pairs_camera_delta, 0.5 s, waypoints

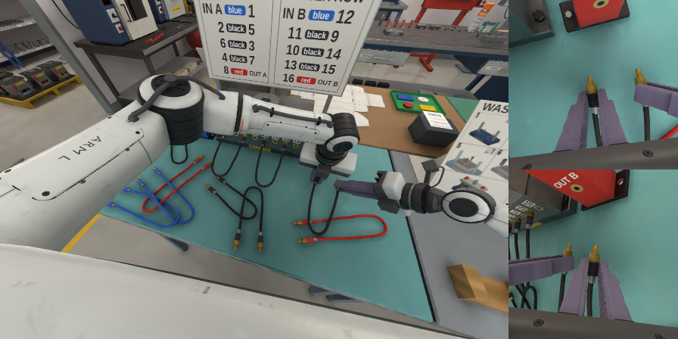R 280 54 549, -51 -6 86, 65 62 43, 15. L 209 31 569, 15 40 90, 92 28 -28, 15. Base. Head 10 52. Camera 1361, 0 -62 -79

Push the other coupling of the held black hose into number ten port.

R: position x=-82 y=-81 z=-49 rotation rx=-10.2 ry=+23.5 rz=-21.4 grip=-14 | L: position x=-159 y=-95 z=-39 rotation rx=-0.7 ry=-3.4 rz=-5.6 grip=-14 | base forward=+0 left=+0 turn_left=+0.0 | head pan=+0.0 tilt=-0.1
